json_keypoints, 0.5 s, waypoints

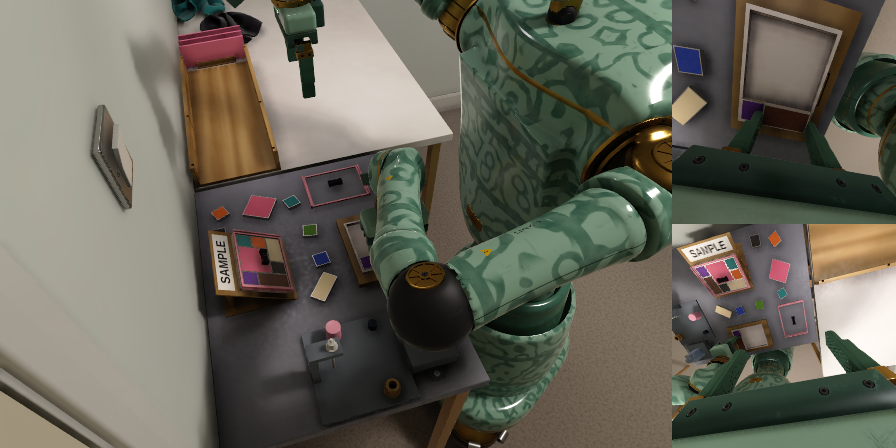R 433 -196 320, 0 0 -100, 0 -100 0, 110. L 333 20 36, 0 0 -100, -100 1 0, 58. Base. Camera 547 514 746, -14 -64 -76, -96 27 -5
{"right": {"points": [433.1, -195.9, 440.4, 433.0, -130.9, 320.4, 433.1, -260.9, 320.4]}, "left": {"points": [333.8, 20.0, 155.9, 294.2, 20.2, 36.0, 372.4, 19.6, 35.7]}, "base": [0.0, 0.0, 0.000]}

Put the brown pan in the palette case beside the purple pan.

{"right": {"points": [433.2, -195.6, 440.4, 433.1, -130.7, 320.4, 433.1, -260.7, 320.4]}, "left": {"points": [334.0, 22.5, 153.4, 299.4, 22.5, 33.5, 367.6, 22.1, 33.3]}}
